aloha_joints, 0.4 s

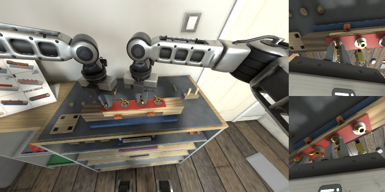R joints 93 13 -87 97 93 -93 -85, 397 10 123, 0 -1 -100, -21 -98 0, 18. L joints 116 42 -115 116 105 -76 55, 384 154 122, 0 1 -100, -23 -97 -1, 18. Torso joints 406. Base. Head 0 45. Camera 121 0 421, 71 0 -71, 0 -100 0
[2.028, 0.729, -2.003, 2.031, 1.828, -1.331, 0.966, 0.16, 1.620, 0.234, -1.523, 1.685, 1.623, -1.629, -1.480, 0.16, 0.406, 0.000, 0.000, 0.000, -0.001, 0.786]

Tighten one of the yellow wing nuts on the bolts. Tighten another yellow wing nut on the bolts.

[1.985, 0.748, -1.947, 2.034, 1.803, -1.364, 0.065, 0.00, 1.635, 0.230, -1.541, 1.684, 1.639, -1.615, -0.556, 0.00, 0.405, 0.000, 0.000, 0.000, -0.001, 0.785]
